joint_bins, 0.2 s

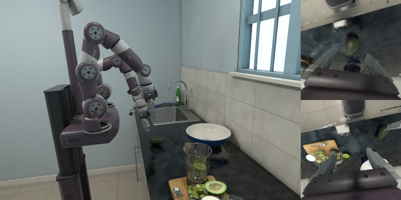R joints -15 -4 9 131 -3 36 17, 331 -123 1222, 14 0 -99, 0 100 0, 94. L joints -3 -17 80 100 92 6 -112, 344 151 1031, 28 -12 -95, 41 91 0, 94. Torso joints 877. Camera 213 -1038 1513, 12 96 -24, 99 -14 -6

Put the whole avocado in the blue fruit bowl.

128 128 128 128 128 128 128 255 127 128 133 122 129 128 128 255 128
